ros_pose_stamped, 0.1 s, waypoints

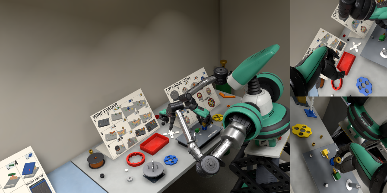R 356 59 91, 0 -1 -100, -93 -36 0, 16, tips 15 32 124, 24 63 125, 6 63 125, -11 43 56, -22 42 51. L 454 305 206, 17 5 -98, -76 64 -10, 33, tips 15 -14 124, 15 -79 126, 7 -44 74, -10 -41 66, -21 -39 59. Base. Camera -353 1464 1169, 56 -68 -48, -81 -58 -12
right_pose: {position: {x: 0.3564, y: 0.0587, z: 0.0910}, orientation: {x: 0.826, y: -0.564, z: 0.004, w: 0.005}}
right_gripper: {position: 0.0163}
right_thumb: {thumb_x: 0.0153, thumb_y: 0.0320, thumb_z: 0.1239}
right_index: {index_x: 0.0238, index_y: 0.0631, index_z: 0.1251}
right_middle: {middle_x: 0.0060, middle_y: 0.0635, middle_z: 0.1247}
right_ring: {ring_x: -0.0105, ring_y: 0.0427, ring_z: 0.0556}
right_little: {little_x: -0.0221, little_y: 0.0418, little_z: 0.0509}
left_pose: {position: {x: 0.4542, y: 0.3053, z: 0.2058}, orientation: {x: -0.425, y: 0.901, z: -0.015, w: 0.086}}
left_gripper: {position: 0.0328}
left_thumb: {thumb_x: 0.0147, thumb_y: -0.0137, thumb_z: 0.1241}
left_index: {index_x: 0.0147, index_y: -0.0794, index_z: 0.1258}
left_middle: {middle_x: 0.0066, middle_y: -0.0436, middle_z: 0.0738}
left_ring: {ring_x: -0.0098, ring_y: -0.0405, ring_z: 0.0657}
left_little: {little_x: -0.0210, little_y: -0.0387, little_z: 0.0593}
base: {forward: 0.0000, left: 0.0000, turn_left: 0.000}

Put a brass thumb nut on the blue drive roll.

right_pose: {position: {x: 0.3549, y: 0.0576, z: 0.0916}, orientation: {x: 0.694, y: -0.720, z: 0.003, w: 0.001}}
right_gripper: {position: 0.0008}
right_thumb: {thumb_x: 0.0163, thumb_y: 0.0460, thumb_z: 0.1189}
right_index: {index_x: 0.0218, index_y: 0.0551, index_z: 0.1221}
right_middle: {middle_x: 0.0060, middle_y: 0.0554, middle_z: 0.1217}
right_ring: {ring_x: -0.0098, ring_y: 0.0420, ring_z: 0.0560}
right_little: {little_x: -0.0215, little_y: 0.0410, little_z: 0.0512}
left_pose: {position: {x: 0.4540, y: 0.3049, z: 0.2061}, orientation: {x: -0.427, y: 0.900, z: -0.015, w: 0.083}}
left_gripper: {position: 0.0325}
left_thumb: {thumb_x: 0.0147, thumb_y: -0.0134, thumb_z: 0.1249}
left_index: {index_x: 0.0148, index_y: -0.0796, index_z: 0.1258}
left_middle: {middle_x: 0.0066, middle_y: -0.0442, middle_z: 0.0731}
left_ring: {ring_x: -0.0099, ring_y: -0.0406, ring_z: 0.0658}
left_little: {little_x: -0.0212, little_y: -0.0391, little_z: 0.0586}
base: {forward: -0.0003, left: 0.0008, turn_left: 0.000}
